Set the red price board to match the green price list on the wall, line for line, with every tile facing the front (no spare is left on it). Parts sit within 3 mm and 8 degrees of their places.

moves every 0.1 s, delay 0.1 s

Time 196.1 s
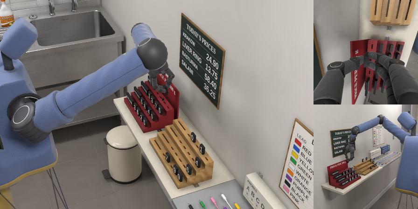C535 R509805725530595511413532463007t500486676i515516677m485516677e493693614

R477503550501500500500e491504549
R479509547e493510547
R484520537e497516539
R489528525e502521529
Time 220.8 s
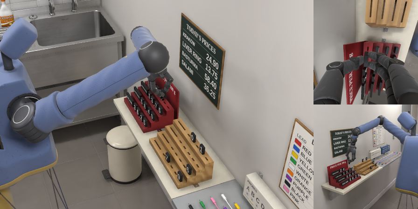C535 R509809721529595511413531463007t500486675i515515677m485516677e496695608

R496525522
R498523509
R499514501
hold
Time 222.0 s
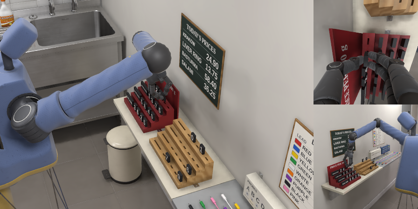C535 R509821727528595511411530465007t500486675i515515677m485516677e499703615

R499505501
R499504500
R498504500
R498503500
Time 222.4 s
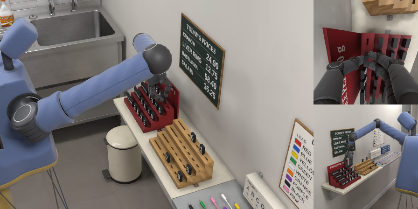C535 R509823726528595511411530465007t500486675i515515677m485516677e499705616

hold
hold
hold
R501499502500501498500t500507498m500491497
R503499503501501497500t500506498i500491497m500492497
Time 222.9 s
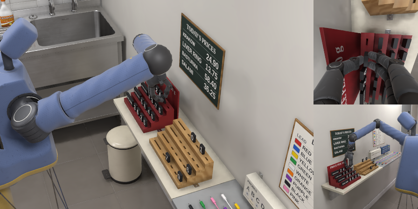C535 R509824727529595511412531465007t500486675i515515677m485516677e499705616

R504499503502500495500t500505498i500492497m500493497
R504500502503500494500i500494498m500494498e500499500
R503501502503500494500m500495498
R501503501502500494500
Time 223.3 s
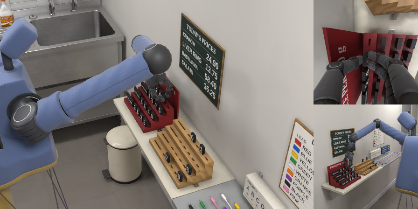C535 R511824727535593514414538466009t500483676i515514677m485515677e499704617

R499505500502500494500t500507497i500496499m500496499
R498505500502500495500
R499502501502500496500m500497500
R499500501
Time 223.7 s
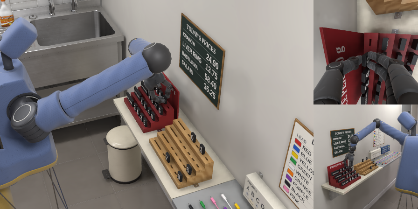C535 R510826727541590516417544467010t500482677i515514677m485515676e499704617

hold
hold
Rt500506498i500497499m500497499
Rt500502499i500499500m500499500
Rt500499500i500501500m500501500
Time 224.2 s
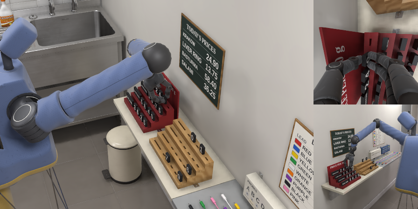C535 R510826727542589517417545467010t500482677i515515677m485515677e499704618

Rt500498500i500502500m500502500
R499500500t500497499i500504500m500504500
hold
Rt500498500
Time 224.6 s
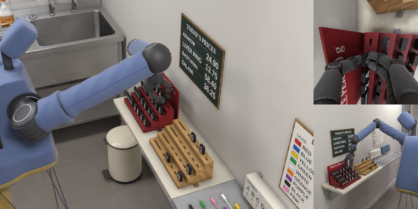C535 R511826727542589517417545467016t500479677i515517677m485518677e499704617

Ri500502500m500502500
R499498501m500502500
R499493501i500502501
R498485500m500501501
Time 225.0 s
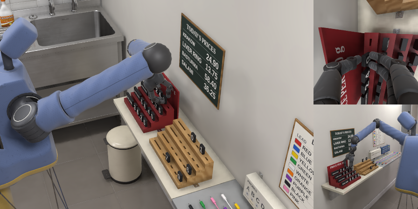C535 R511826727542589517417546467020t500477677i515519677m485520676e499704617

R497473498
R498465494i500501500e493483486
R505465482i500501500m500501501e495483473
R511469468499500501500e499488459
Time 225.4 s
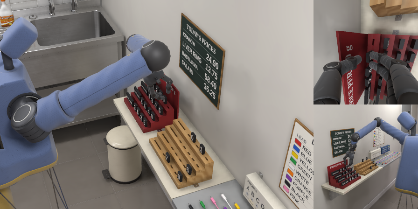C535 R511815725543589517417546467021t500477677i515520678m485521677e496697610

R516480457e503496450
R518491453e504501447
R519496452499499501500e504506447
R519497453e503508447
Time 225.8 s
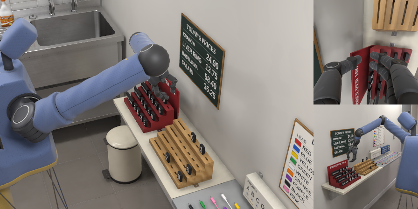C535 R518808707542589517417545467022t500477677i515521678m485522678e497696589

R519498453e501509447
R518497452499500501500e499510447
R518497452e498512447
R518498452e496514447
